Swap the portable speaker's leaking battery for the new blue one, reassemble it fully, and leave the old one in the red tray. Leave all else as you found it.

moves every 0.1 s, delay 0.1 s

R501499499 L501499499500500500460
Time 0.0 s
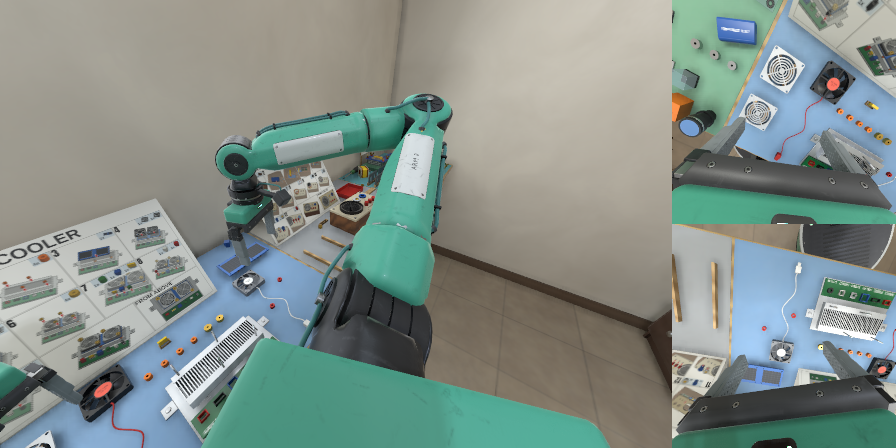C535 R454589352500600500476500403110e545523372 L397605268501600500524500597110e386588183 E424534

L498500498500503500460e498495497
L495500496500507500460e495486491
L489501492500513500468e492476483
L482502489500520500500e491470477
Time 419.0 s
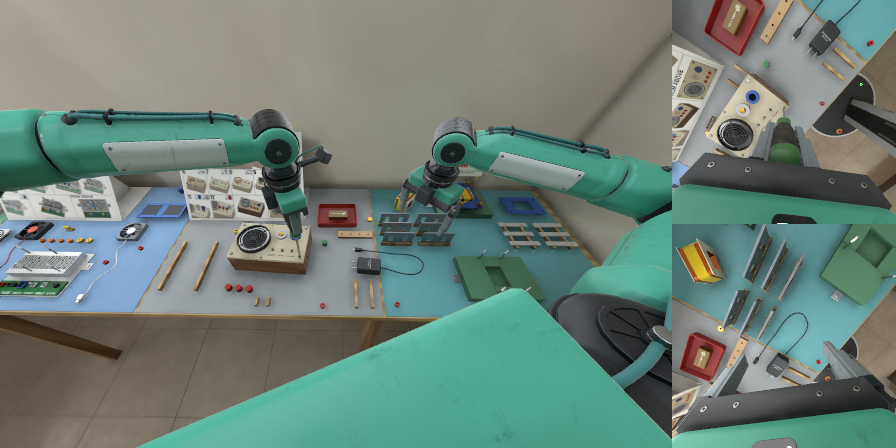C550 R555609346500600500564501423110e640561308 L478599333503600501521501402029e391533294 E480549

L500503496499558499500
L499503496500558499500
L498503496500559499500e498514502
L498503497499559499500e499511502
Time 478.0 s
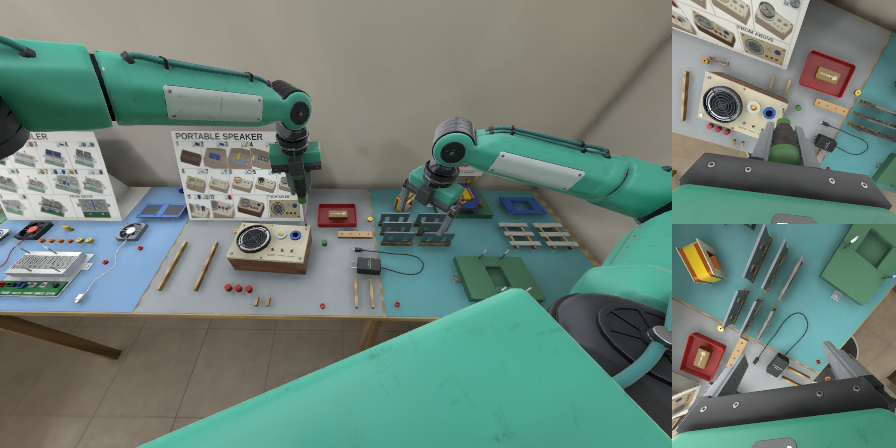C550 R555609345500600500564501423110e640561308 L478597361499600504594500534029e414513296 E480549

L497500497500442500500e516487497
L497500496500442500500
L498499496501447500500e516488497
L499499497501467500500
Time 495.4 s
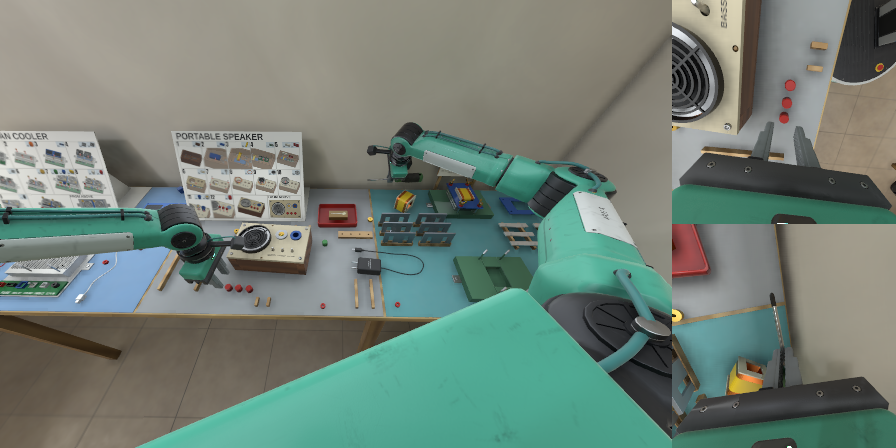C550 R550631416500593538498462593005e617575331 L424638320500600500492500400030e360538267 E480549

hold
hold
hold
L499499498
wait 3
R501504502
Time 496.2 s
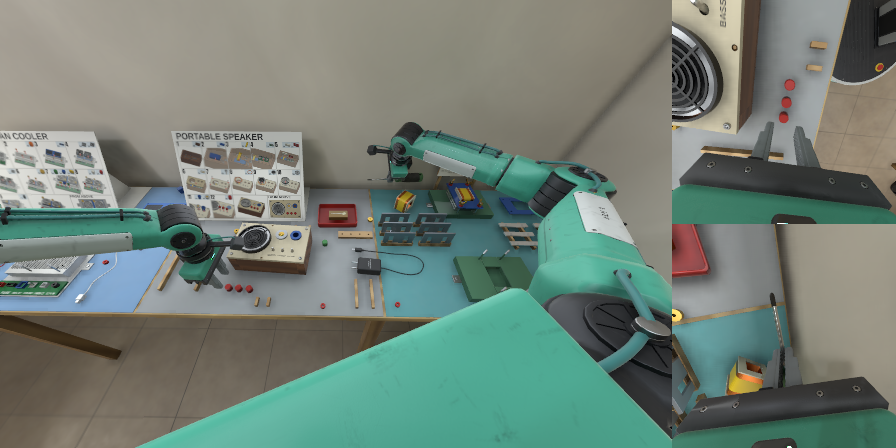C550 R550631416500593538498462593005e617575331 L424638320500600500492500400030e360538267 E480549

R502511505
R502518506
R501522506
R500523503
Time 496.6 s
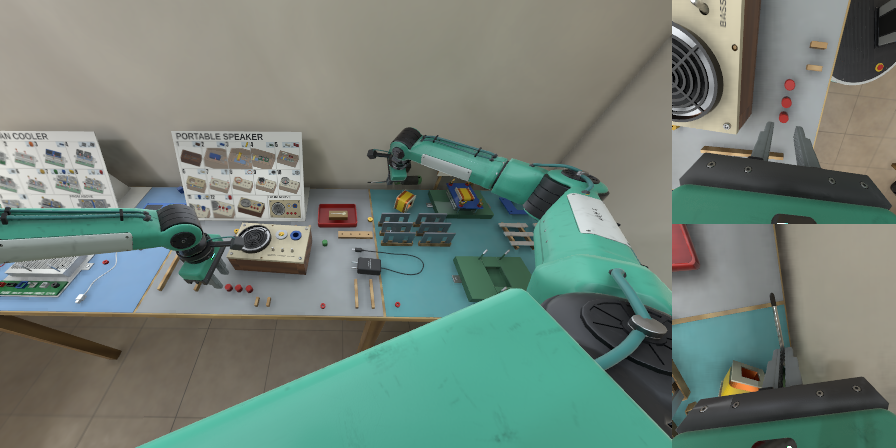C550 R551638419500593537499463593005e615578331 L424638320500600500492500400030e360538267 E480549

R500522500
R501519498
R500514498
R499507498 L500499499
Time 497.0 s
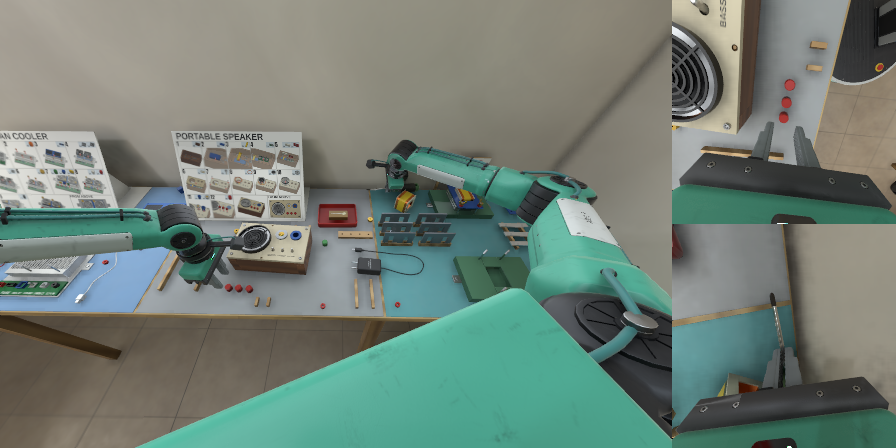C550 R551646420499593538499462593005e614581331 L424638320500600500492500400030e360538267 E480549

R499501499
hold
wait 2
R500501499
R500503499
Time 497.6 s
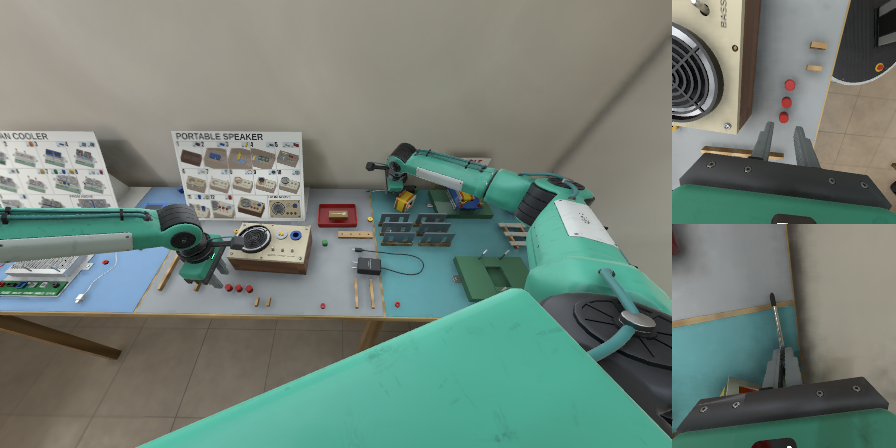C550 R551648420499593538499462593005e614582331 L424638320500600500492500400030e360538267 E480549

R499504499
R499504499
R500504498
R500504498
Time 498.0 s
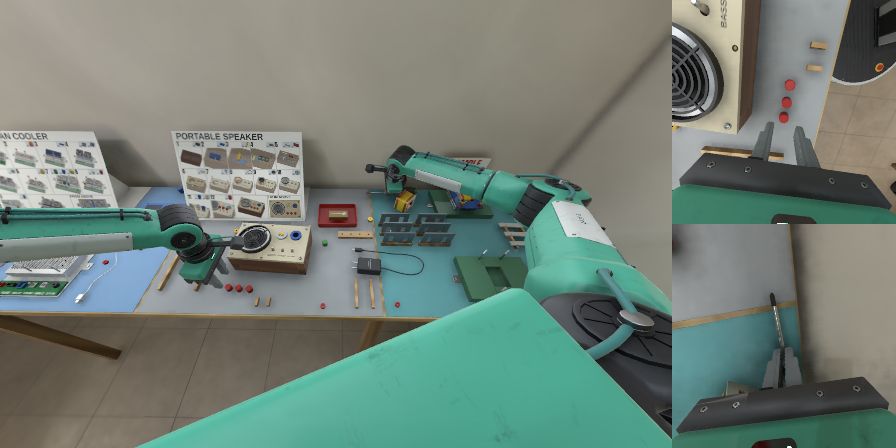C550 R551650420499593538499462593005e613583331 L424638320500600500492500400030e360538267 E480549

R500504499
hold
R500499499
hold
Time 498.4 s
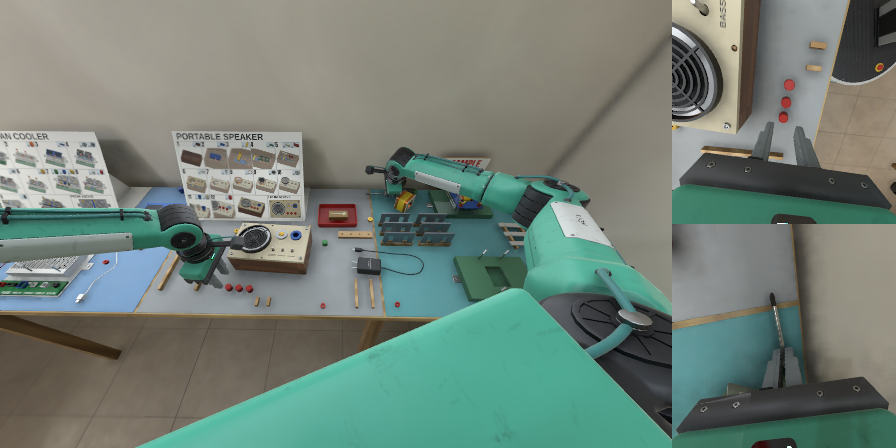C550 R551651420499593538499462593005e613584332 L424638320500600500492500400030e360538268 E480549

hold
hold
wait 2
R500498499500500500514 L500505499
R500498499500500500509 L500511499
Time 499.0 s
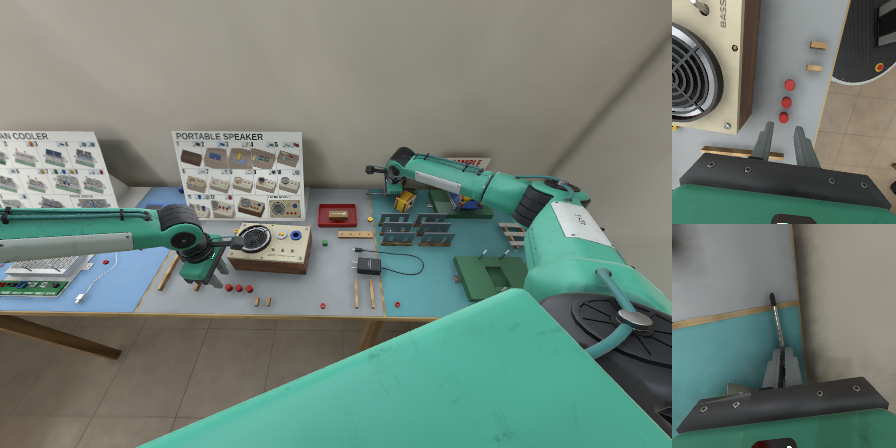C550 R551651420499593538499462593005e613583331 L424638320500600500492500400030e360538268 E480549

L499516499
L499518500e499519504
L500518499e498524502
R499499498 L500517499e499522502
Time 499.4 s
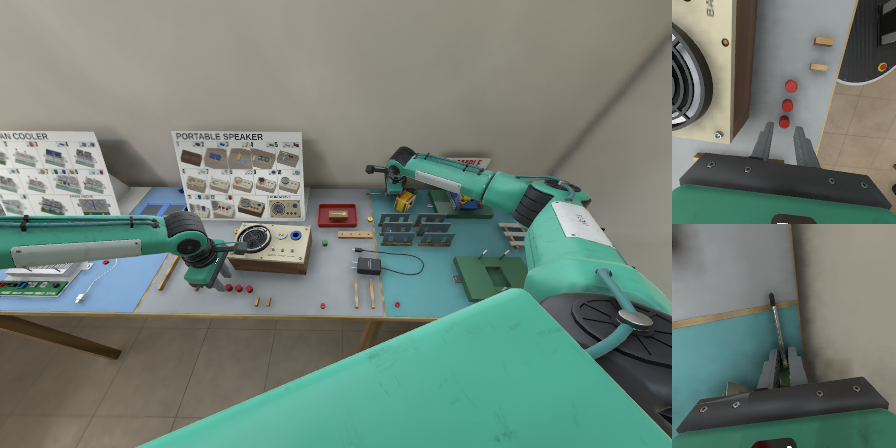C550 R551651420499593538499462593014e613583331 L424644320500600500492500400030e360543269 E480549

R499494496 L499514499e501515503
R500488494 L499511499500500500478e501508503
R500482493 L500506498e502504503
R499479491500500500516
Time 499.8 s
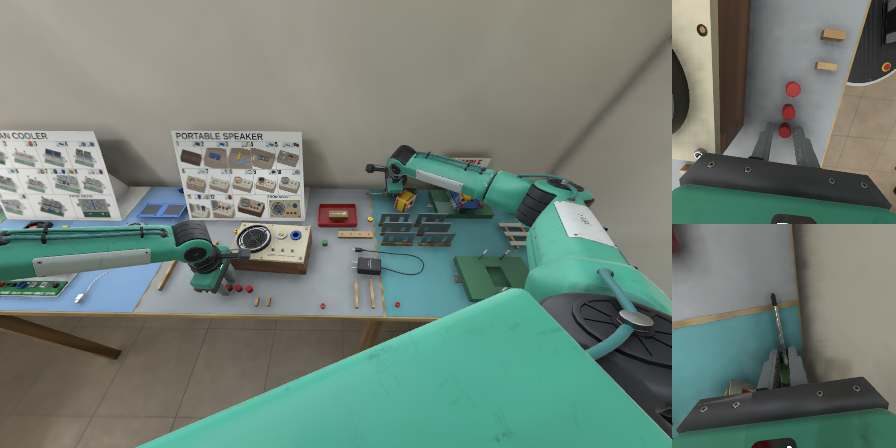C550 R551649418499593538499462593014e614582331 L424651320500600500492500400020e360549269 E480549

R500477489
R499473486
R498468482
R498464479e510486495
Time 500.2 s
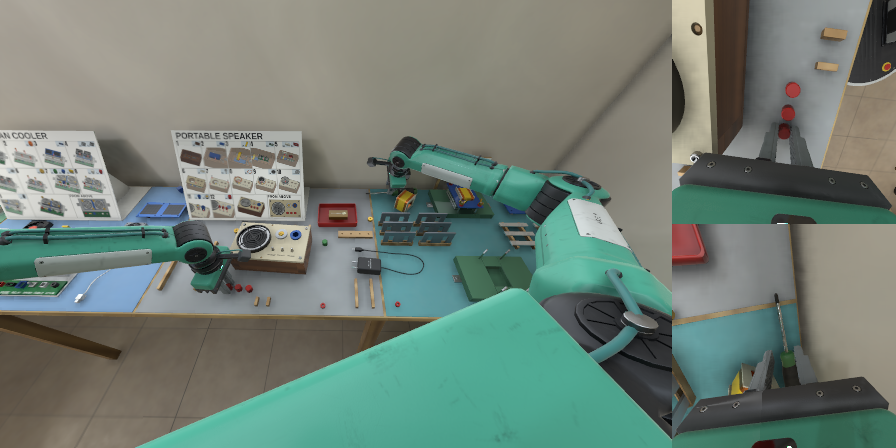C550 R551639414499593538498462593030e618579329 L424651320500600500492500400017e360549270 E480549

R498464479e509485496
R498466480 L500501499
R498473484
R499481489
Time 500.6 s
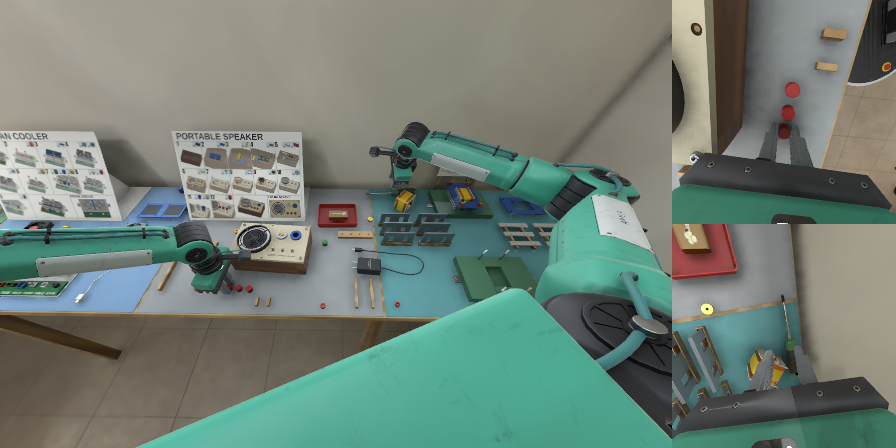C550 R550624406500593538498462593030e623573326 L424651320500600500492500400017e360549270 E480549

R499490494
hold
hold
hold
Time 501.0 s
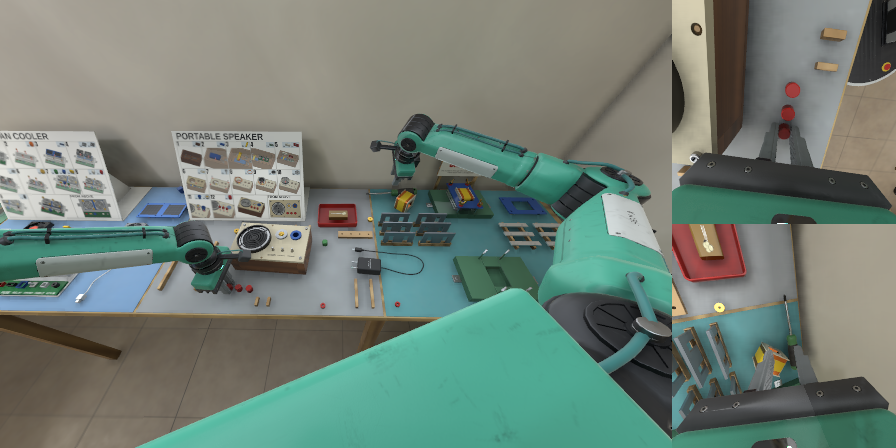C550 R550619403500593538498462593030e624572326 L424651320500600500492500400017e360549270 E480549

R500499499
hold
R500500499
hold
hold
hold
R500498499
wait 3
L500494499
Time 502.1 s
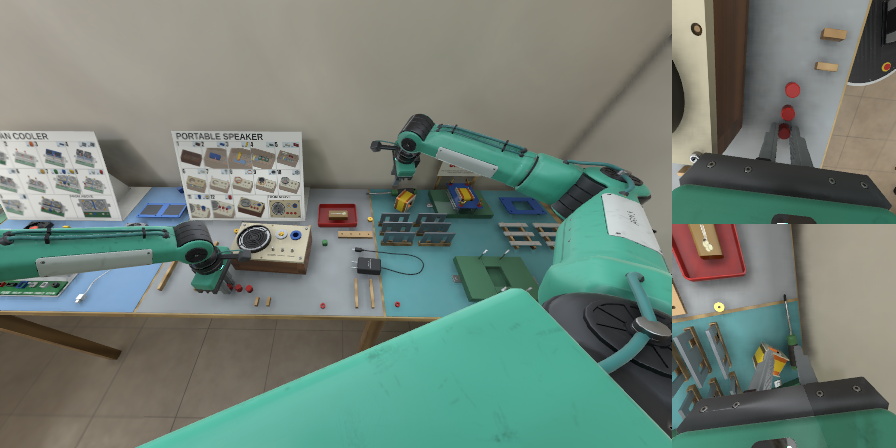C550 R550620403500593538498462593030e624572326 L424651320500600500492500400017e360549270 E480549

L500486499
L500474499
L500465499
L500460500
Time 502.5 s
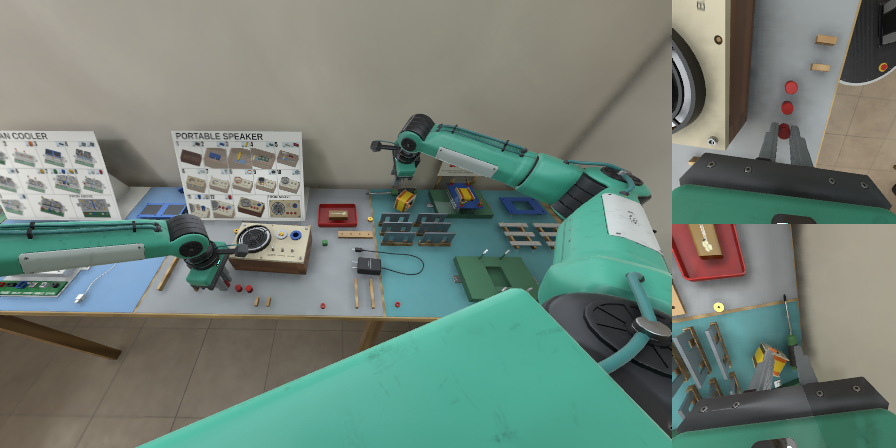C550 R550620403500593537498463593030e624572325 L424641320501600500492500400017e359544267 E480549

L502461500e500478494
L508464505
L516469510
L526479516
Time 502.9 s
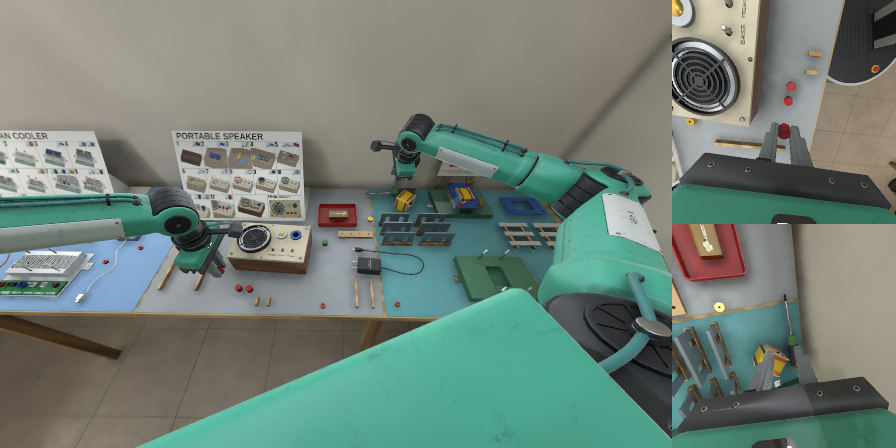C550 R550619403500593538498462593030e624572326 L428626322501600500492500400017e360536267 E480549

L535488521
L542495524e534498538
L543498526501500500500e536499537
L540499524e535503533
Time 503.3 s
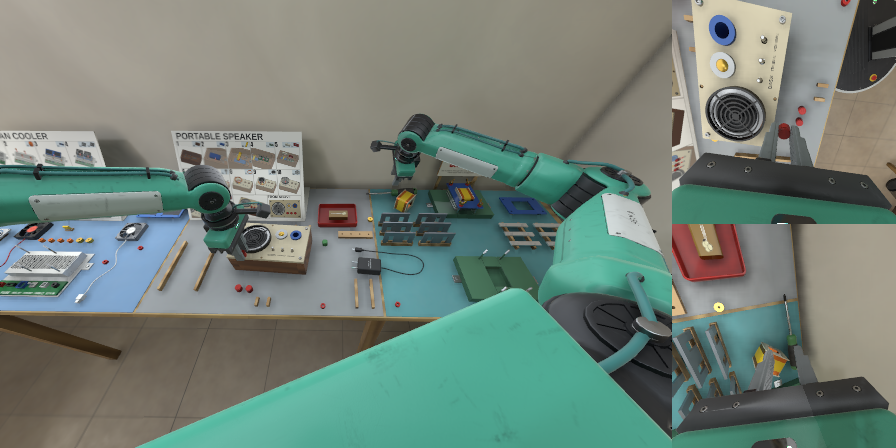C550 R550620403500593537498463593030e624572325 L445623332500600499492499400017e374534281 E480549

L535500520e531504527
L526499515e523504519
L516499509
L507499504
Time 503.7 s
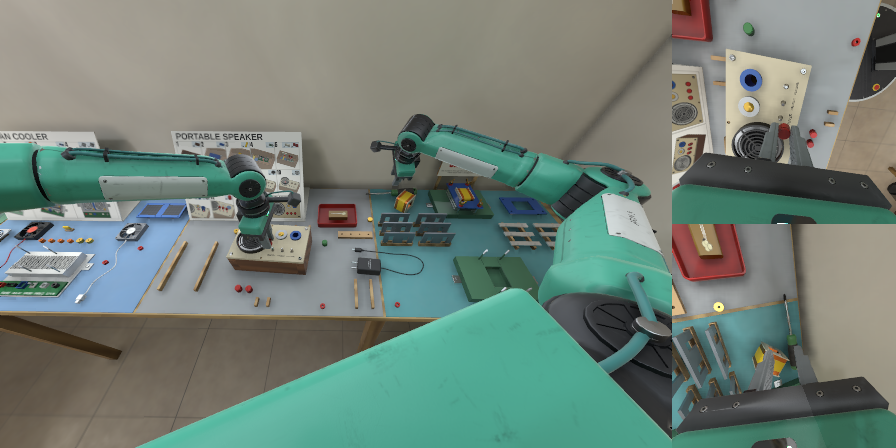C550 R550620403500593537498463593030e624572325 L457623339500600500492500400017e383535290 E480549

hold
hold
hold
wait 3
L499501498
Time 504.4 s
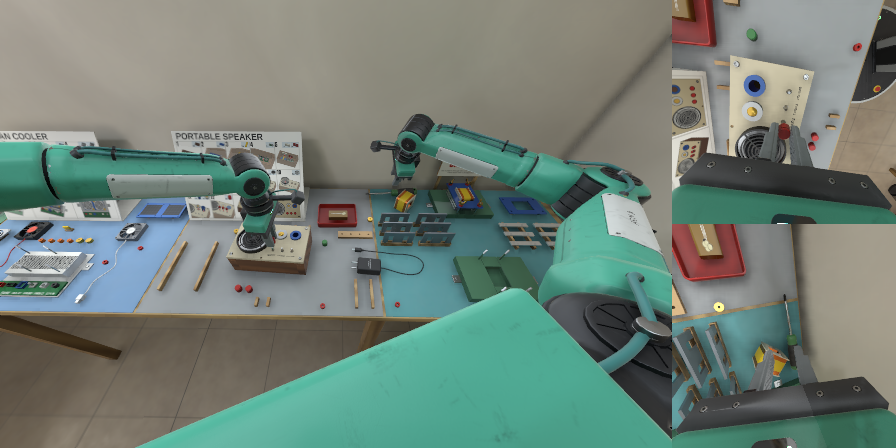C550 R550620403500593537498463593030e624572325 L458623340501600500492500400017e384535290 E480549

L498503499
L498504499
L497504499
L497505499
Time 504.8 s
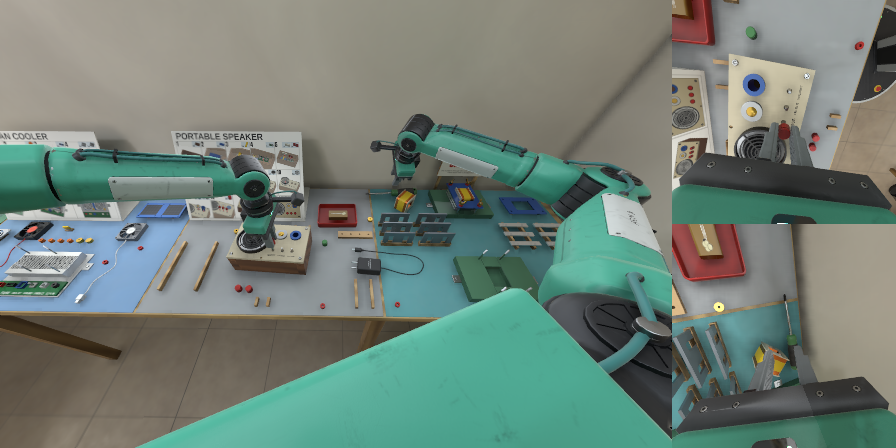C550 R550620403500593537498463593030e624572325 L457624340500600500492500400017e384537290 E480549

L498505499
L499505499
L499505499
L499504498
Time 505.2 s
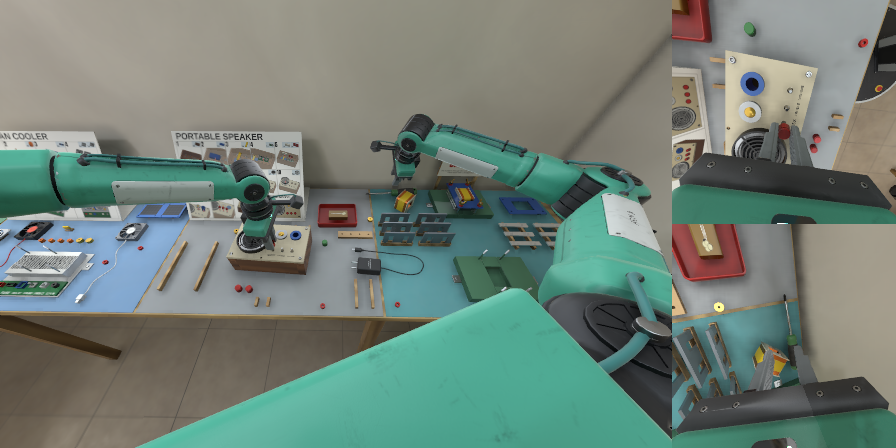C550 R550620403500593537498463593030e624572325 L456627340501600500492500400017e384538291 E480549

L499504498
L499505499
L499505499
L499505499
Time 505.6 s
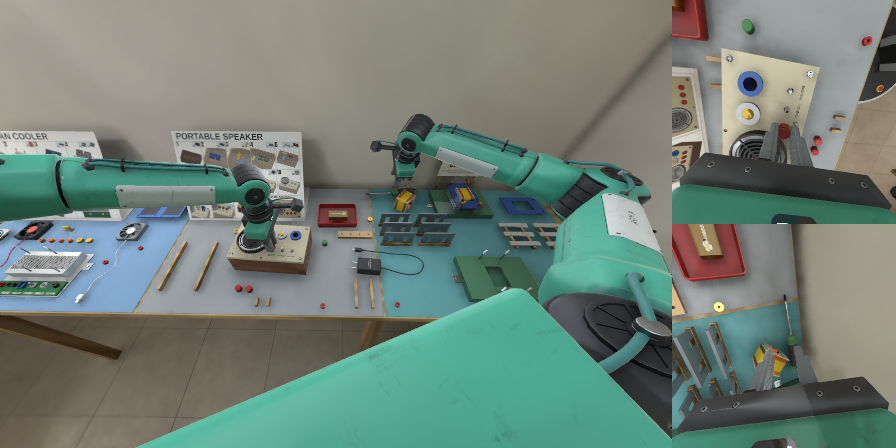C550 R550620403500593537498463593030e624572325 L456629340500600500492500400017e384539291 E480549

L499505499
L500505499
L500505499
L499505499
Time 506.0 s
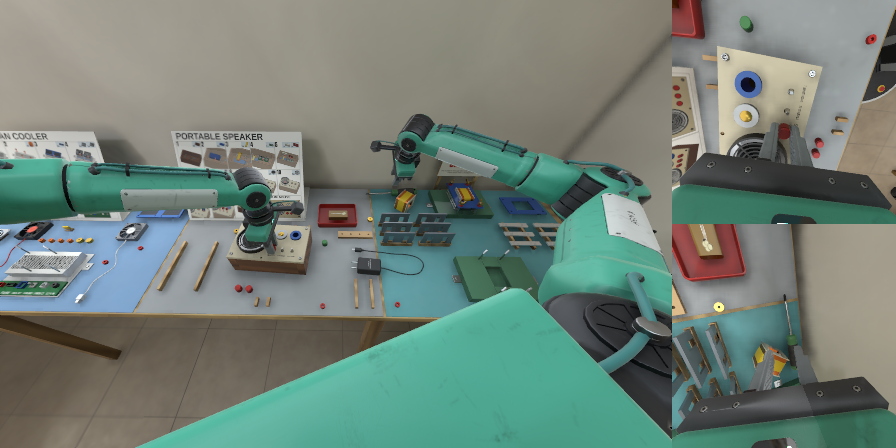C550 R550620403500593537498463593030e624572325 L456632340500600500492500400017e384541291 E480549

L499505499
L500505499
L500499499
hold
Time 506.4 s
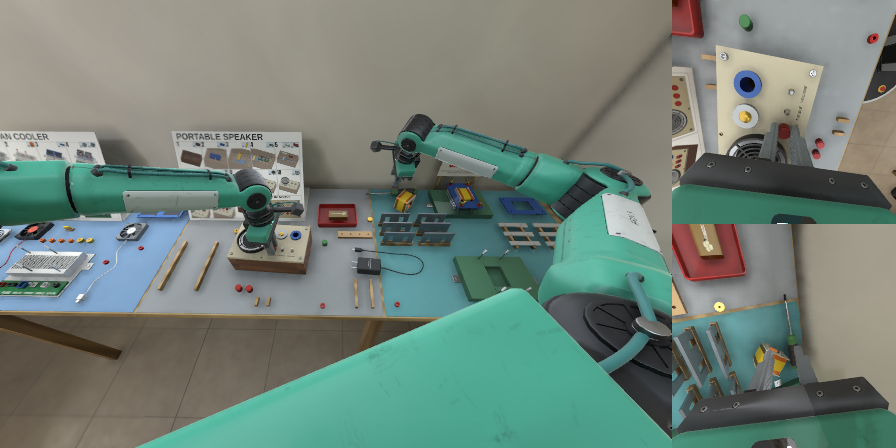C550 R550620403500593538498462593030e624572326 L456632341500600500492500400017e384542292 E480549

hold
hold
hold
hold
